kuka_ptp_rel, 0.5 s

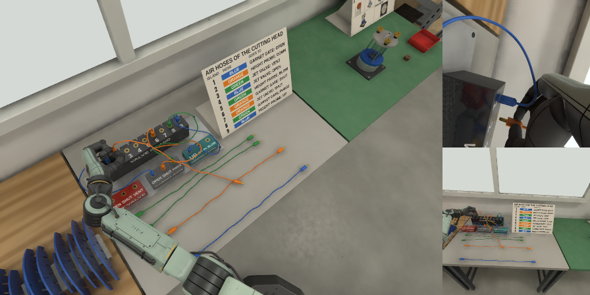R joints -28 51 41 -65 -49 -1, 898 223 128, 50 -76 -41, 85 53 7, 1, tips 23 40 129, 25 67 131, 8 54 76, -13 52 67. Torso joints 614. Base. Camera 384 187 948, 36 -30 -88, -52 -85 7

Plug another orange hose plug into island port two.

PTP_REL {A1 -0.03, A2 0.60, A3 -3.71, A4 -2.67, A5 0.99, A6 3.71}
GRIP(0.6)
SET_thumb({thumb_x -0.3, thumb_y 1.7, thumb_z -0.3})
SET_index({index_x 0.2, index_y -1.0, index_z 0.5})
SET_middle({middle_x 0.0, middle_y 0.0, middle_z -1.1})
